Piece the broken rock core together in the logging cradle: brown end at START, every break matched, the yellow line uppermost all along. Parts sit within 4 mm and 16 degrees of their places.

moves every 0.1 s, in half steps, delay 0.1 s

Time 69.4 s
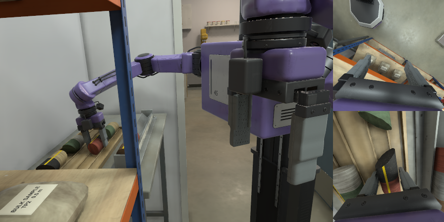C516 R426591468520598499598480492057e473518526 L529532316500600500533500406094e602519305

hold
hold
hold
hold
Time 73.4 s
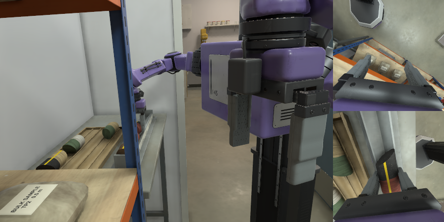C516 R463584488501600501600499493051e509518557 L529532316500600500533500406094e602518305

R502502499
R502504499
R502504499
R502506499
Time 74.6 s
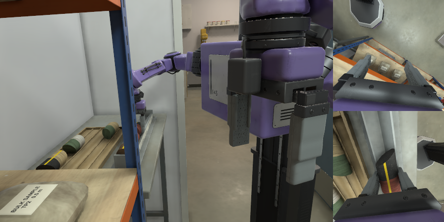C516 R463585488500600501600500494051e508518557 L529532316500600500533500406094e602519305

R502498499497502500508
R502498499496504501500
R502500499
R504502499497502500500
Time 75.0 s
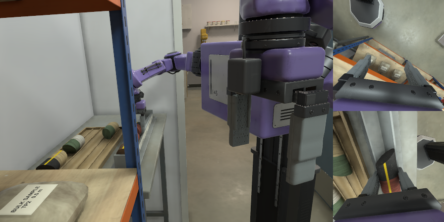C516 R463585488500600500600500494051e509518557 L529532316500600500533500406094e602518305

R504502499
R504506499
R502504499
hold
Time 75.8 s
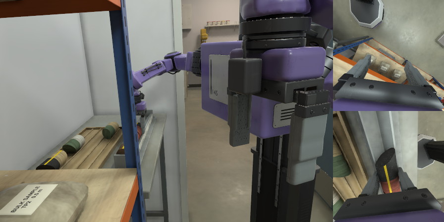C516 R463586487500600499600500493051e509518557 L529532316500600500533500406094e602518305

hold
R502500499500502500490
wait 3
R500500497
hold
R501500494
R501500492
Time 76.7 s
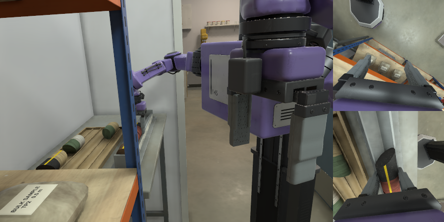C516 R463586487500600500600500493051e508518557 L529532316500600500533500406094e602519305

hold
R501500492
R500500493
R500500493
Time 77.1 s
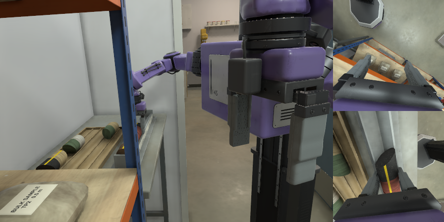C516 R463586486500600500600500493051e508518557 L529532316500600500533500406094e602519305

hold
R499500496
R499500496
R501500494
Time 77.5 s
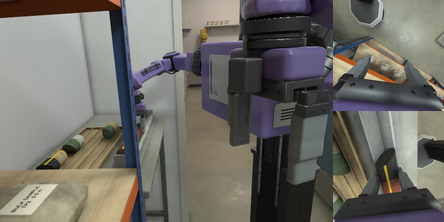C516 R463586486500600500600500493051e507518556 L529532316500600500533500406094e602519305

hold
R501500494
R500500493
hold
R500500493
R499498498500500500500
hold
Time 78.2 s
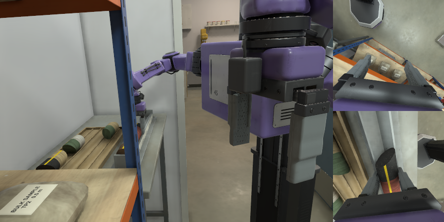C516 R463586485500600500600500493051e506518556 L529532316500600500533500406094e602518305

hold
hold
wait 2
R499502498500500500514
R499504498500500500511
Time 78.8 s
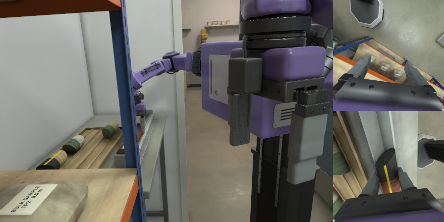C516 R463586485500600500600500493051e506518556 L529532316500600500533500406094e602518305

hold
hold
hold
hold
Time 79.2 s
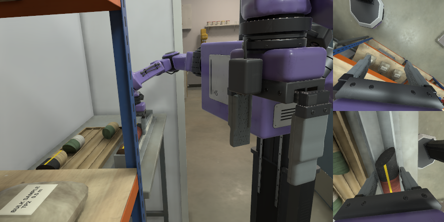C516 R463586485500600500600500493062e506518556 L529532316500600500533500406094e602518305

hold
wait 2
R502488499
R502478499
R498462497
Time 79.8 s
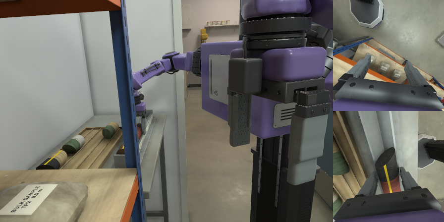C516 R463586485500600500600500493062e506518556 L529532316500600500533500406094e602519305

R494452495
R484442485
R473440475500500503500
R459444463499500506500
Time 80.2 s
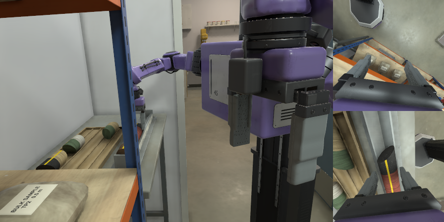C516 R462579484500600500600500493062e506517556 L529532316500600500533500406094e602519305

R448450451502500509500
R438458442500502510500
R432466434500502510500
R431476432500502510500
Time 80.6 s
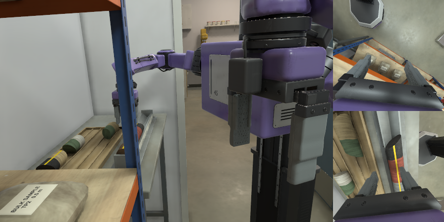C516 R454571478496600500600504493062e497514551 L529532316500600500533500406094e602518305

R430482430501500512500
R428486432501500512500e437484440
R428488429500500513500
R427494430498500511500
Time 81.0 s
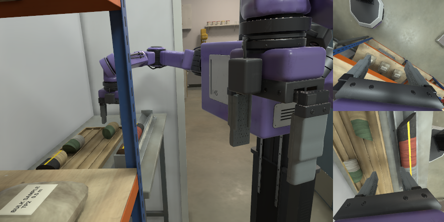C516 R443567467491600501599509492062e486509542 L529532316500600500533500406094e602518305

R427498430498500511500
R427502430498500511500
R427504430500500510500
R426508433500500510500e458502424
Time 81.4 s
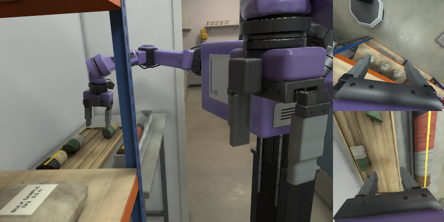C516 R430567454485599501599515492062e475507528 L529532316500600500533500406094e602518305

R426512433500500510500e463512428
R426518436498500511500
R426522436498500511500
R427530437500500510500
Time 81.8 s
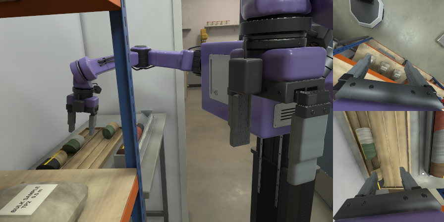C516 R419568445481598501598519492062e470508518 L529532316500600500533500406094e602518305

R430536440500500510500
R432546444
R435554451500500507500e486536428
R447558463499500506500
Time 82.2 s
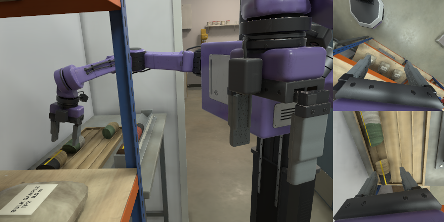C516 R408573435477597501597523492062e466511505 L529532316500600500533500406094e602518305

R459560476
R473554488
R482544496
R489532498
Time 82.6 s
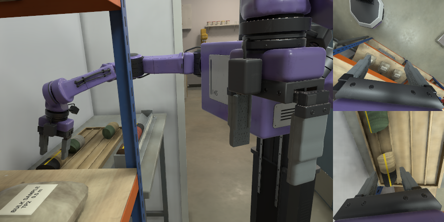C516 R400583430475597501596525492062e464517495 L529532316500600500533500406094e602519305

R493522500
hold
R497506500
hold
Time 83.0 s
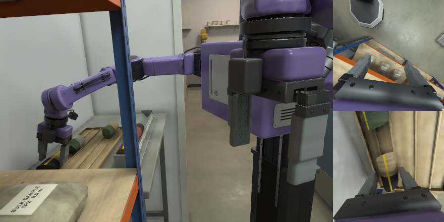C516 R399586430474597501596526492062e464518495 L529532316500600500533500406094e602519305

hold
hold
R497508502
R495514504
R494520502
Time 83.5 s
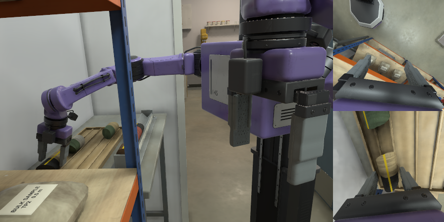C516 R399587430474597501596526492062e464518494 L529532316500600500533500406094e602519305

R494520502
R496518501
R497514500
hold
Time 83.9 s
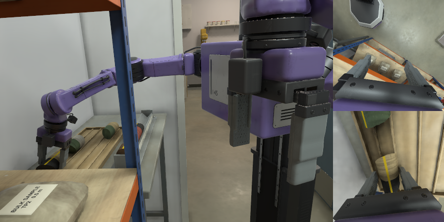C516 R398590430474597501596526492062e464520493 L529532316500600500533500406094e602519305

R498504501
hold
hold
R500500500500500500482
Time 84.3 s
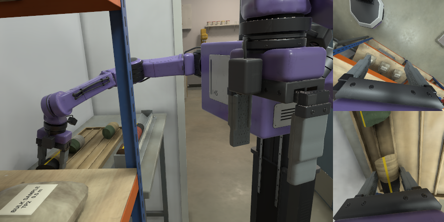C516 R398591430474597501596526492062e464520493 L529532316500600500533500406094e602519305

R500500500
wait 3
R500500500500500500490
hold
hold
R498494501
R498486501
R501472504e500494510
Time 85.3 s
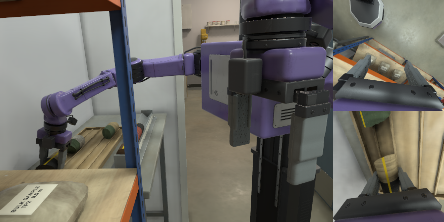C516 R398591430475597501596525492051e464520493 L529532316500600500533500406094e602519305

R506454508
R519438521500500497500
R528428534500500493500
R541430547500500490500
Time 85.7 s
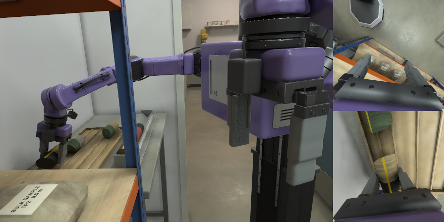C516 R399584432475597501596525492051e464518496 L529532316500600500533500406094e602519305

R551440557500500490500e512470572
R557452565500500490500e517478582
R556460571500500490500e522482581
R557466575499500488500e527488585
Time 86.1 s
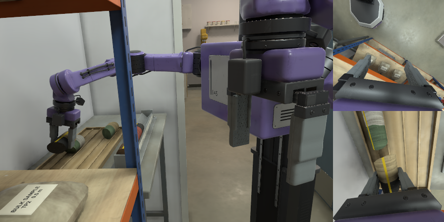C516 R407575441480598501598520492051e466513507 L529532316500600500533500406094e602519305

R558472576499500488500e530490583
R558476576500500490500
R556478578500500490500
R558482579500498490500
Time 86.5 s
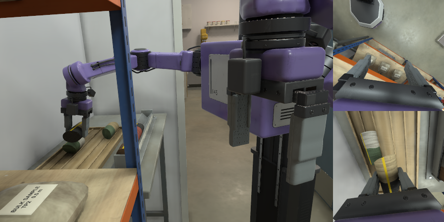C516 R416571454486599500599514492051e472511523 L529532316500600500533500406094e602518305

R559482578500498490500
R559486578501498492500
R558488576501500492500
R558492579501500492500
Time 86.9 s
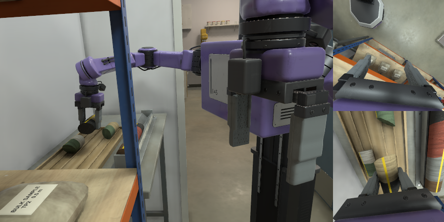C516 R424569465490599500599510493051e478510532 L529532316500600500533500406094e602518305

R559494578501500492500e561512567
R559496581501500492500e562520566
R559498581500500493500
R559500581500500493500
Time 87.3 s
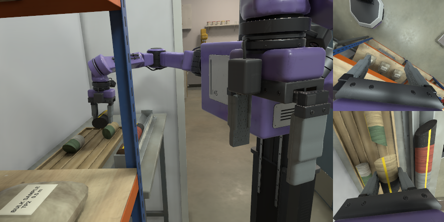C516 R435568479494600500600506492051e490512546 L529532316500600500533500406094e602518305

R559504581501500494500
R560504580501500494500
R560506580501500494500
R562508578501500494500
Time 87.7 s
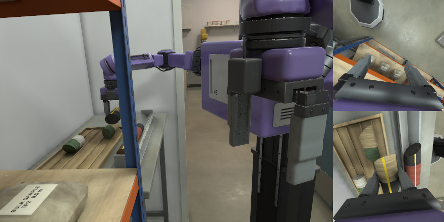C516 R443569490496600499600504492051e499514552 L529532316500600500533500406094e602518305

R561510577
R559512571
R557512565
R552516559
